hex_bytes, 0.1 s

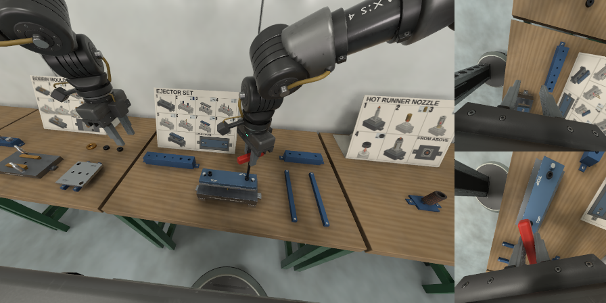R 72 354 310, 0 100 0, -43 0 90, 18. L -308 295 350, 0 100 0, 14 0 99, 40. Base. Camera 579, 0 72 70, 100 0 0

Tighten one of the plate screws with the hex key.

800800800800800800FFF800800800800800800A30800800800
